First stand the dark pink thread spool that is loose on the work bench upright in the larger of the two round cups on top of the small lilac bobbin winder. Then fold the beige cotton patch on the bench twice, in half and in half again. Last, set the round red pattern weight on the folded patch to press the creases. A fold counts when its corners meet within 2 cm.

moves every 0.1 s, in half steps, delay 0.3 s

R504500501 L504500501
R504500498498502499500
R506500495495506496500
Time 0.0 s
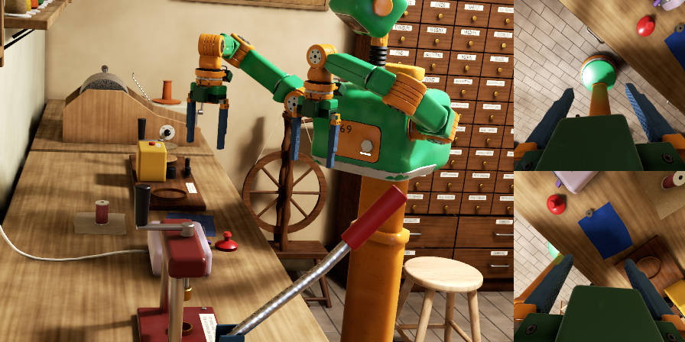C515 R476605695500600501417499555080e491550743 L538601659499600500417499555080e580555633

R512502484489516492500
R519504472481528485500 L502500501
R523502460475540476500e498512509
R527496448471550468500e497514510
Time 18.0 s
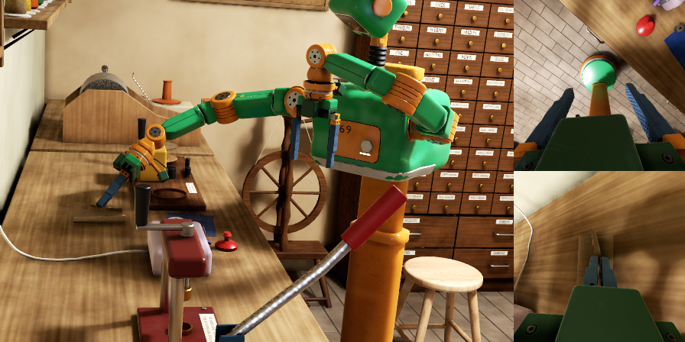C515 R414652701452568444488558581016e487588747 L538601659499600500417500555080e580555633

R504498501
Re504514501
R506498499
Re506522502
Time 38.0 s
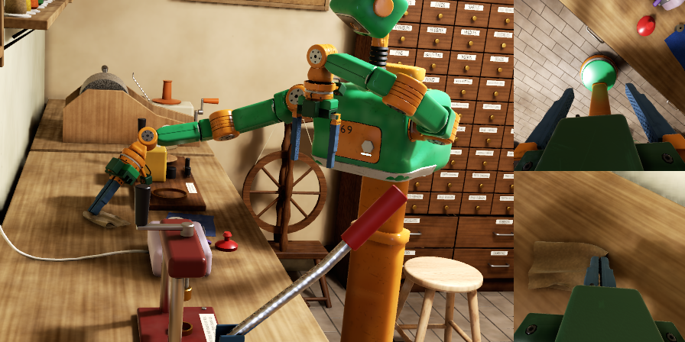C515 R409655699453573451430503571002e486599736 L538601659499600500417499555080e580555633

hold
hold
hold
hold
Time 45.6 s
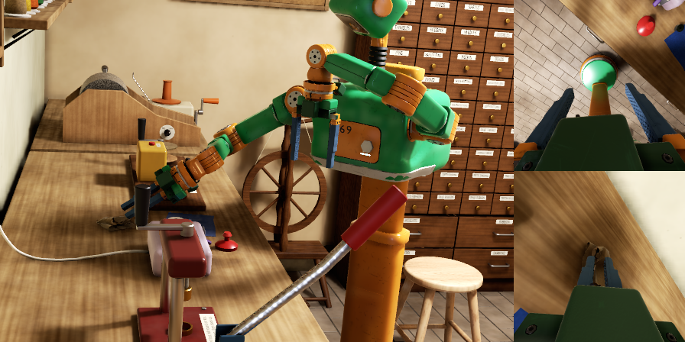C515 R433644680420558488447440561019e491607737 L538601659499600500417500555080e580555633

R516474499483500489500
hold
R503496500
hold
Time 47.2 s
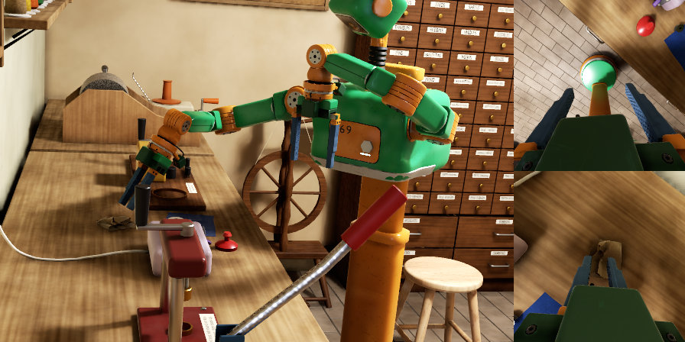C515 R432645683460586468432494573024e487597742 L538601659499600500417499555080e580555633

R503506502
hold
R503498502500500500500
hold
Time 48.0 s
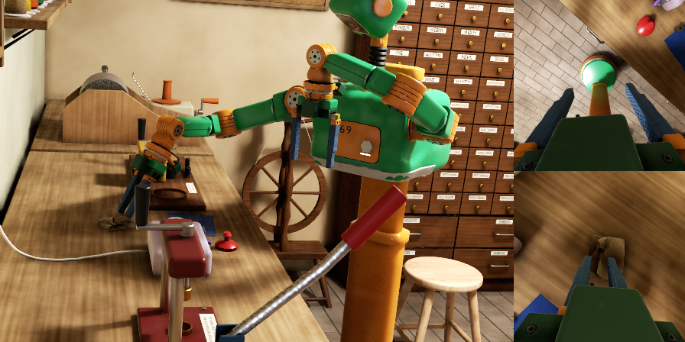C515 R431649683461586468432496573024e488598741 L538601659499600500417500555080e580555633

R502520501
R502520501
R502516501
R503512502
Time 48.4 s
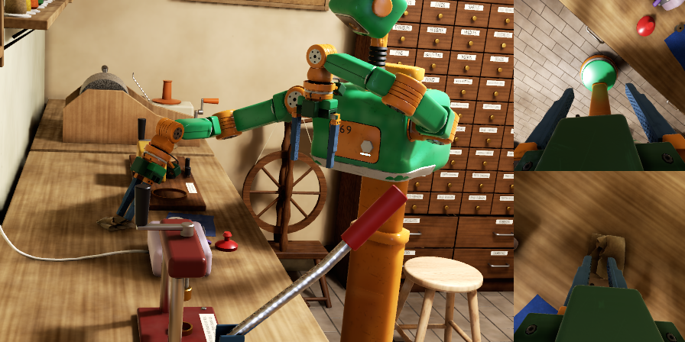C515 R431652684461587468431496573024e488599741 L538601659499600500417500555080e580555633

R504510501
R504508501
hold
hold
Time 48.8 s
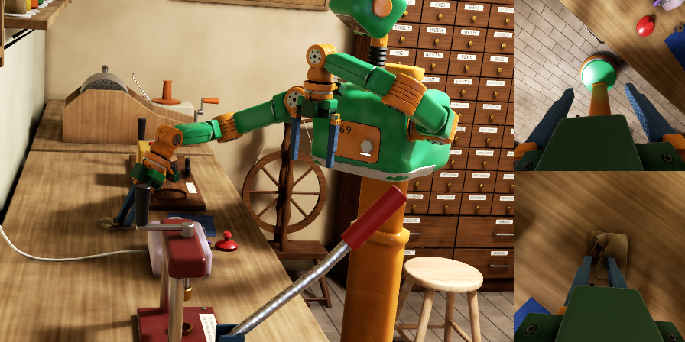C515 R431655684461586468431496573024e489601741 L538601659499600500417499555080e580555633

R502506501
hold
R504506501501500498500
hold
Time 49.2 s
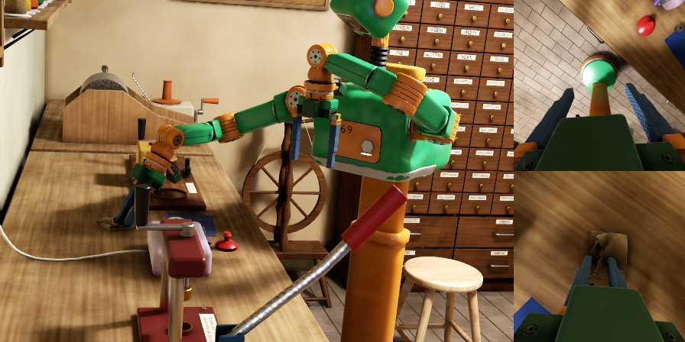C515 R431655684461586467431496573024e489601741 L538601659499600500417499555080e580555633

R504506501501500498490
R506504499501500498490
R507504498503500500493
R505504496
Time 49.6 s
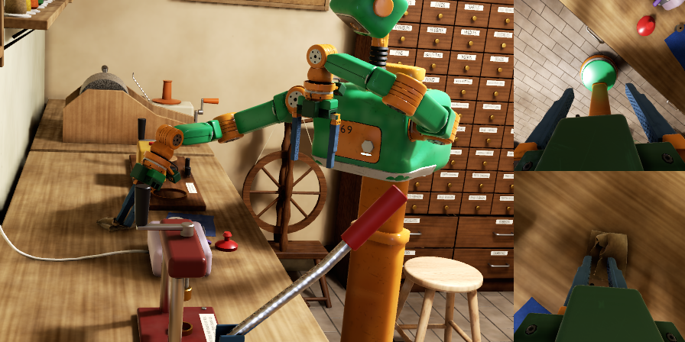C515 R431655684461586467432497573015e489601741 L538601659499600500417500555080e580555633

R508504496502500501496
R506504499502500501503
hold
hold
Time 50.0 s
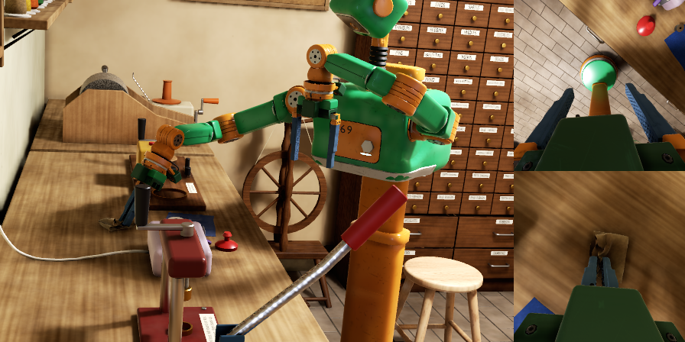C515 R432655683461586468432496573008e489601740 L538601659499600500417500555080e580555633

hold
hold
R506504499505500504500
R506502499514500511500
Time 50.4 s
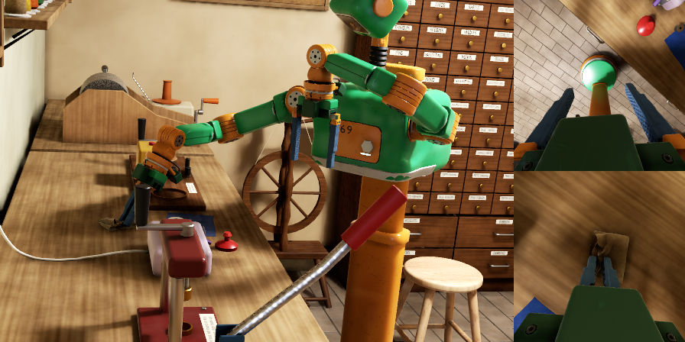C515 R432655683460586468432495573010e489601740 L538601659499600500417500555080e580555633

R504502501522500517500
R504502501523500520500
R504502501518500516500
hold
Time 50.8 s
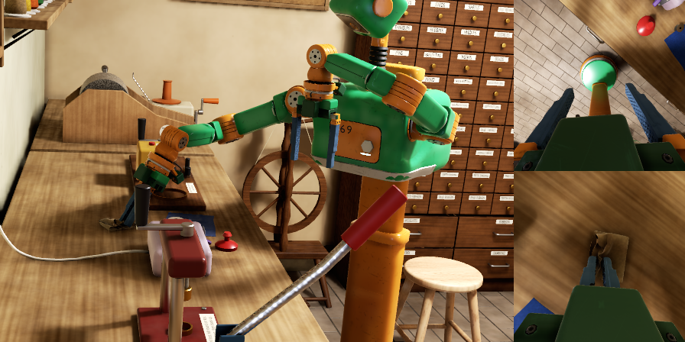C515 R432654683454585476432484572010e489602739 L538601659499600500417500555080e580555633

hold
hold
hold
R508494503
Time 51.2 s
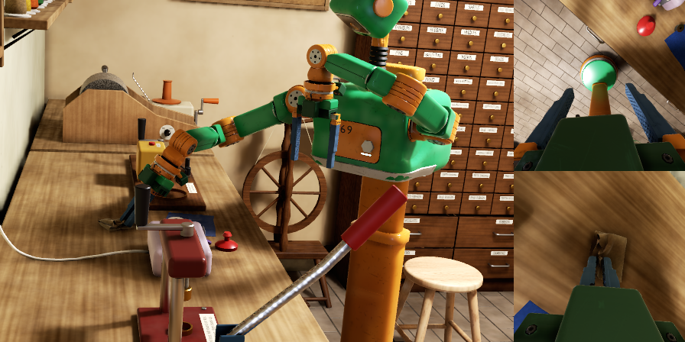C515 R432654682447583482434474570010e489603738 L538601659499600500417500555080e580555633

R514482505
R512470507496500495500
R511464508490500490500
R507462508487498488500
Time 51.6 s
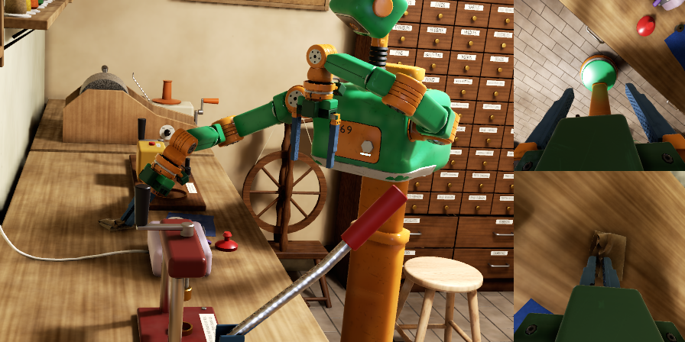C515 R433652683448583482434474570010e489602739 L537601659499600500417500555080e580555633

R505466506487498488500
R505478504
R503492502497500498500
hold
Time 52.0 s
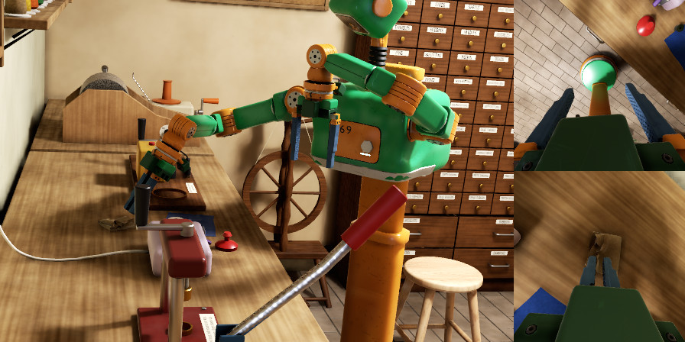C515 R434645684455586475432486572010e488596743 L538601659499600500417499555080e580555633

hold
R533496490501498498504
R564494478502494494510
R583494470503490492500
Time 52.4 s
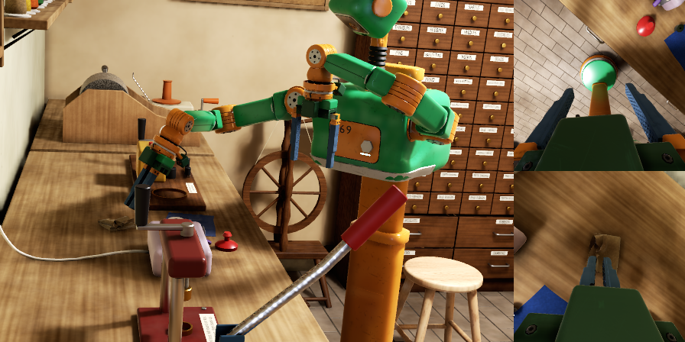C515 R434644685456586473432488572010e488596744 L538601659499600500417500555080e580555633

R591494466502490491505
R595494464503490490500
R597496465504488488506
R595496464503488490500
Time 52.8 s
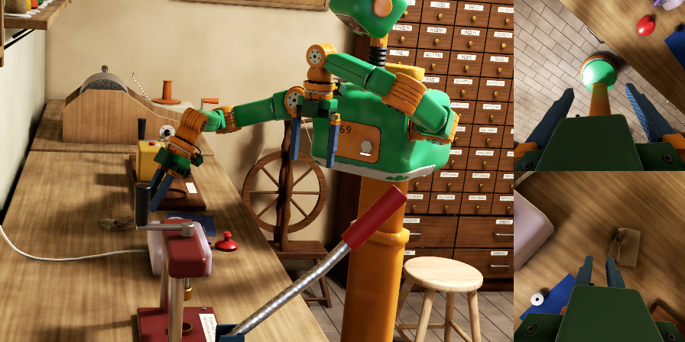C515 R450643679461588473428489568025e488596743 L538601659499600500417500555080e580555633

R596494463501488488506
R598494464501488488500
R598494464501488488506e501522446
R595496464504488488500e495506444
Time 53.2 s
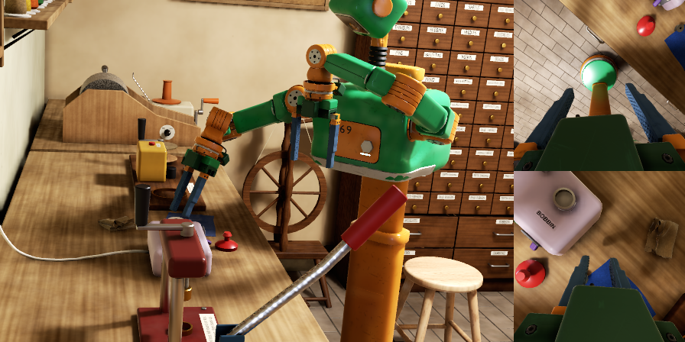C515 R470641671470591472422493562037e488602736 L538601659499600500417500555080e580555633

R588500467504488488500e493494447
R566510472502492491500e495494464
R541518479499496494500e499498479
R523514490e499500492
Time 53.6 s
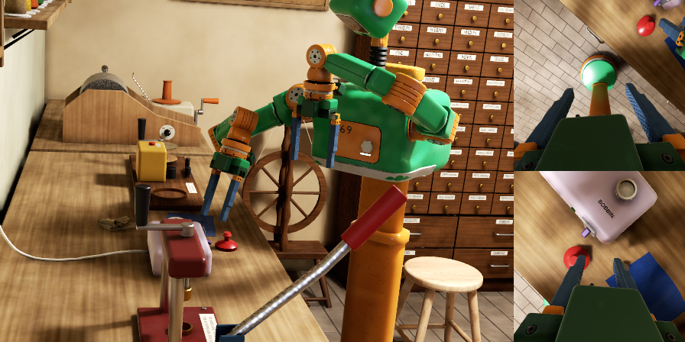C515 R489640663478593472417497556043e487604724 L538601659499600500417500555080e580555633

hold
hold
hold
R500516497
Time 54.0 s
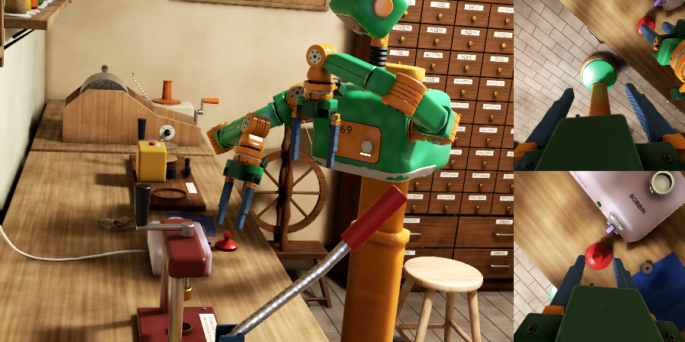C515 R495643660481594471416499554043e487604722 L538601659499600500417500555080e580555633

R498532493
R498538493501498498500
R498534493
R500520497
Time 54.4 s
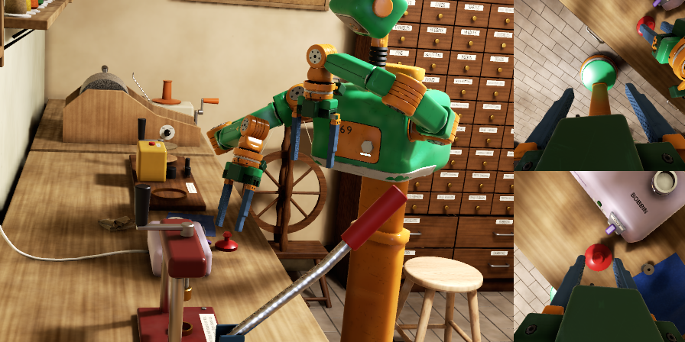C515 R494646660481594471416500554043e488605722 L538601659499600500417500555080e580555633

hold
hold
hold
R503500500500500500460
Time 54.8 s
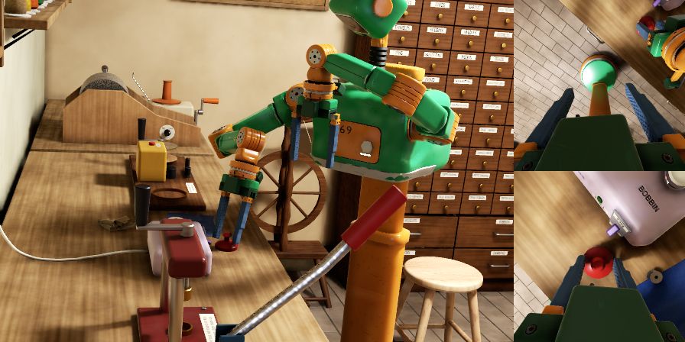C515 R493651659482594472415500553043e488606723 L538601659499600500417500555080e580555633

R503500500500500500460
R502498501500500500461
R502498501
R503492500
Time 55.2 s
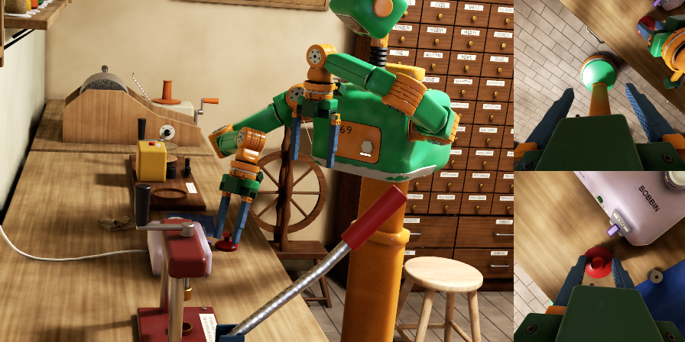C515 R493651659482594472415500553018e488606723 L538601659499600500417500555080e580555633

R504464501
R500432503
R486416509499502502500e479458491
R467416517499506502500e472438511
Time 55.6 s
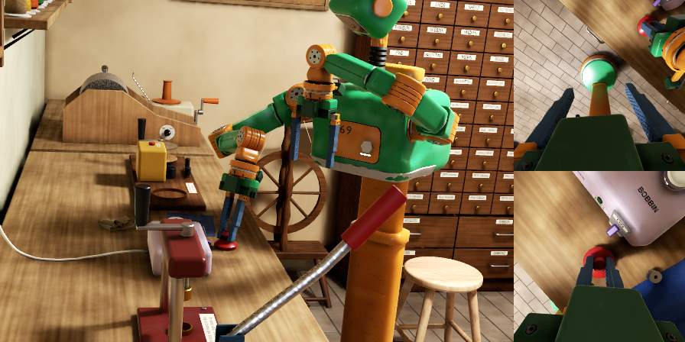C515 R493648659482594472415500553017e488605722 L538601659499600500417500555080e580555633

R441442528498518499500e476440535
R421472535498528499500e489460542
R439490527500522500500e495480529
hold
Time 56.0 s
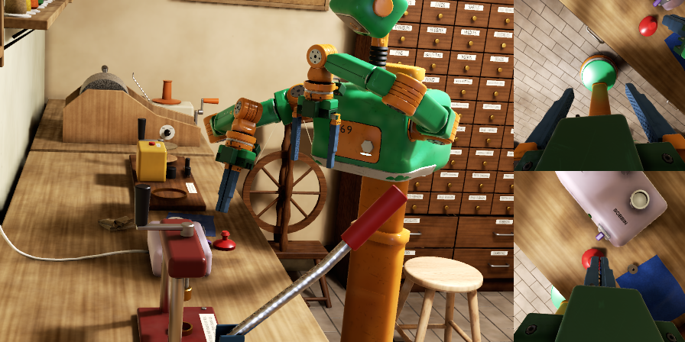C515 R486632662480594472419500559000e483594724 L538601659499600500417499555080e580555633

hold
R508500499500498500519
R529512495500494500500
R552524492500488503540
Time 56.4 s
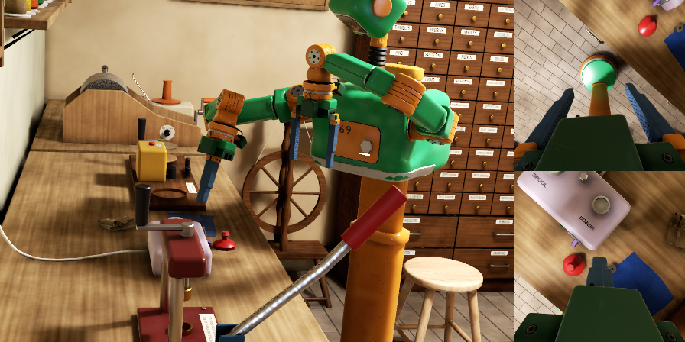C515 R478631665478594474425501566000e482592728 L538601659499600500417500555080e580555633

R562532487500484503526
R562536487502482501500
R548538489500488500500
R530534490
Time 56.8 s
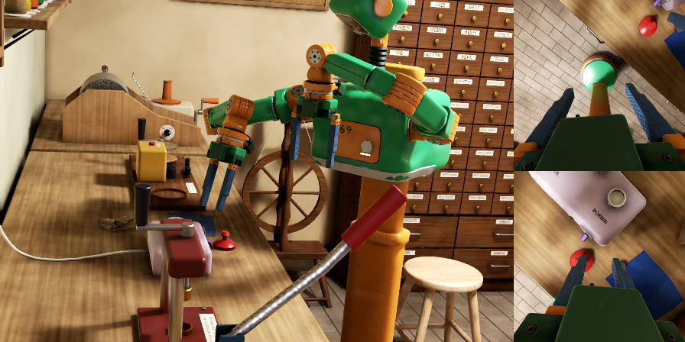C515 R487636663479594472420500560044e483595726 L538601659499600500417500555080e580555633

R516520495
R506506499
hold
hold
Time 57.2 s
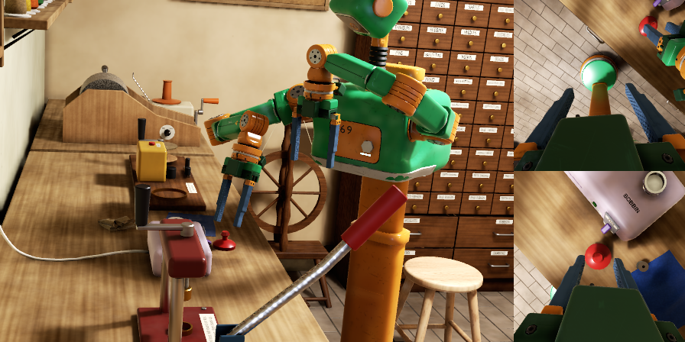C515 R494643661480594471417500556044e485599723 L538601659499600500417500555080e580555633

R500516497
R496532495
R498538493
R499534494500500500500
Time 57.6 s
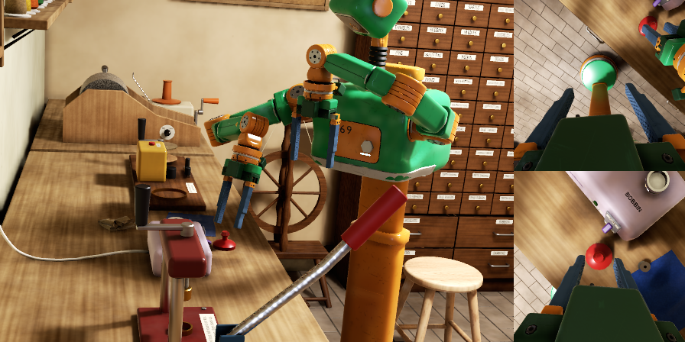C515 R493645661481594472417500555044e485600724 L538601659499600500417500555080e580555633

R500518497
hold
hold
hold
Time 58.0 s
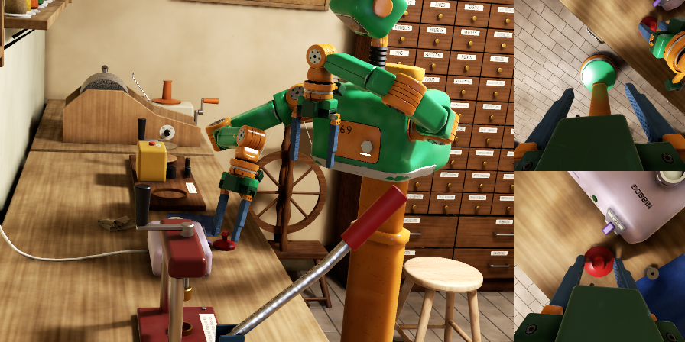C515 R492651660481594472417500555044e486602724 L538601659499600500417500555080e580555633

R503500500500500500460
R503500500500500500460
R502498501500500500460
R502498501500500500479
